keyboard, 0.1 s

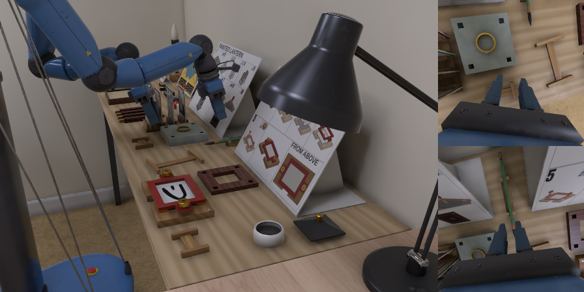R -7 427 1335, 24 97 9, 32 1 -95, 20. L -223 449 1364, 33 94 -10, -3 -9 -100, 35. Base. Camera 541, -1 37 93, 100 3 0

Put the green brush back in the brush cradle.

R> a1
